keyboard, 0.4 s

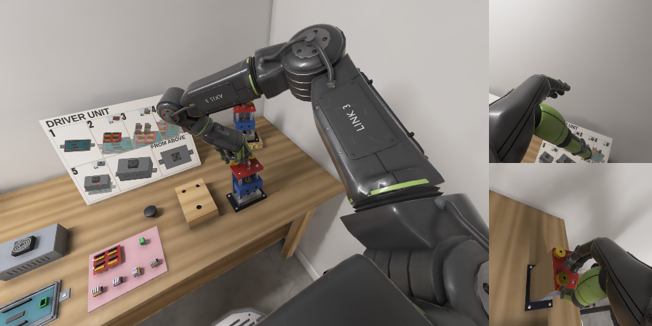R -28 393 408, 12 99 1, 99 -12 2, 29, tips 14 24 125, 24 68 125, 6 67 125, -10 40 66, -22 39 60. L -348 -25 155, 25 41 88, 83 37 -41, 96, tips 15 12 123, 21 -106 124, 4 -106 125, -13 -107 122, -28 -104 102. Base. Head -29 45. Camera 582, 0 71 71, 100 0 0

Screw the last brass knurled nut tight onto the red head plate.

R> f9 q41 l1 x11 thumb 1 6 0 index 0 -5 0 middle 0 -6 0
